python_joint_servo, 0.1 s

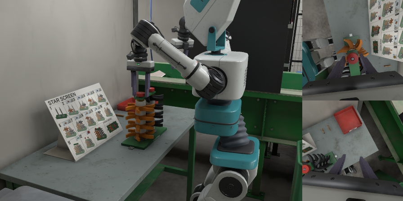R joints 155 67 -116 124 113 -107 92, 338 -334 344, 20 -17 -97, -64 -77 0, 57. L joints 129 13 -114 93 128 -78 154, 423 29 256, 0 0 -100, 100 -6 0, 59. Torso joints 336. Base. Camera -137 1348 630, 34 -90 -27, -93 -36 1
right.servo_j([2.709, 1.173, -2.033, 2.163, 1.975, -1.864, 1.598])
right.gripper.move(0.057)
left.servo_j([2.247, 0.231, -1.985, 1.618, 2.231, -1.362, 2.681])
left.gripper.move(0.059)
torso.move(0.336)
base.move(0.000, 0.000, 0.000)

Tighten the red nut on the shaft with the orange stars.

left.servo_j([2.249, 0.239, -1.985, 1.628, 2.227, -1.352, 2.685])
left.gripper.move(0.019)
